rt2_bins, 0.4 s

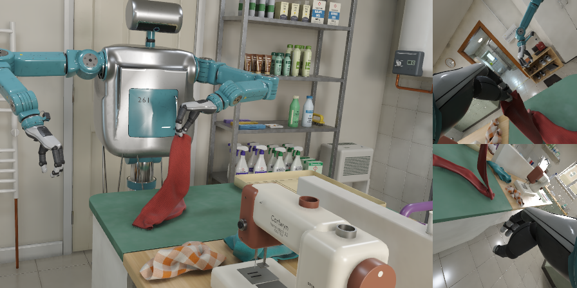R 407 -414 1002, 0 0 -100, 84 53 0, 35, tips 15 22 124, 21 72 126, 4 72 126. L 476 -22 1129, 7 -44 -90, -15 88 -44, 0, tips 13 -41 126, 21 -53 126, 2 -52 126. Base. Camera 1829 -558 1417, -88 43 -21, 43 90 7

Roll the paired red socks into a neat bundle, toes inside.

0 128 128 128 128 128 128 161 128 128 128 128 128 128 128 128 128 127 127 128 128 128 128 255 128 128 128 128 128 128 128 128 128 128 128 128
